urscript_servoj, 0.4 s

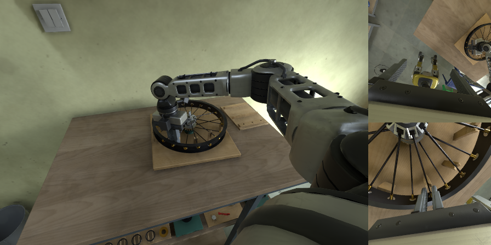R joints 80 50 -94 85 89 -88 101, 457 -297 76, -18 -3 -98, -90 -40 18, 12. L joints 135 12 -91 64 -52 115 -120, 401 48 510, 0 0 -100, 0 -100 0, 110. Torso joints 484. Base. Head -39 39. Camera 107 -54 508, 60 -49 -63, -63 -77 0
servoj([1.3983, 0.8734, -1.6329, 1.4801, 1.5558, -1.5350, 1.7635]) # right
rq_move(226) # right
servoj([2.3534, 0.2019, -1.5891, 1.1086, -0.9045, 2.0067, -2.0876]) # left
rq_move(0) # left
set_torso([0.484])
set_base([0.000, 0.000, 0.0000])
set_head([-0.6861, 0.6813])

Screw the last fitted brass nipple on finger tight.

servoj([1.3917, 0.5781, -1.6942, 1.0399, 1.6292, -1.8580, 1.6894]) # right
rq_move(254) # right
servoj([2.3518, 0.2036, -1.5891, 1.1166, -0.9034, 2.0022, -2.0825]) # left
set_torso([0.485])
set_base([0.000, 0.000, 0.0003])
set_head([-0.6839, 0.6804])
